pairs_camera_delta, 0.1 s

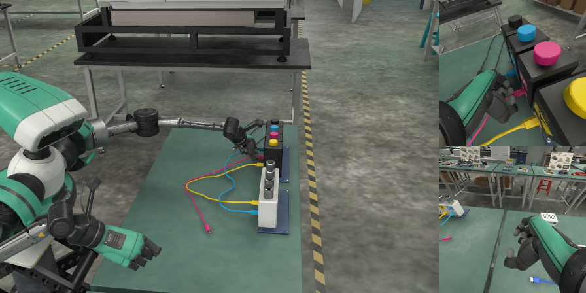R -181 246 1040, 21 49 85, 94 14 -31, 19, tips 17 23 106, 17 71 107, 6 44 74, -10 41 66, -22 39 60. L 149 51 1779, 41 86 32, -13 40 -91, 0, tips 16 -38 105, 18 -55 110, 7 -45 63, -10 -43 56, -22 -42 51. Base. Camera 1754, -3 -88 -48

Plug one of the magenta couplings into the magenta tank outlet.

R: position x=+1 y=+1 z=+0 rotation rx=+0.0 ry=+0.0 rz=+0.0 thumb thumb_x=+1 thumb_y=+0 thumb_z=-1 index index_x=+0 index_y=+0 index_z=+0 middle middle_x=+0 middle_y=+0 middle_z=+0 little little_x=+0 little_y=+0 little_z=+0 | L: position x=+5 y=+0 z=-6 rotation rx=+0.0 ry=+0.5 rz=+0.0 thumb thumb_x=+3 thumb_y=-16 thumb_z=-10 index index_x=+5 index_y=+21 index_z=-16 middle middle_x=+0 middle_y=+0 middle_z=+0 ring ring_x=+0 ring_y=+0 ring_z=+0 little little_x=+1 little_y=+0 little_z=+0 | base forward=+0 left=+0 turn_left=+0.0
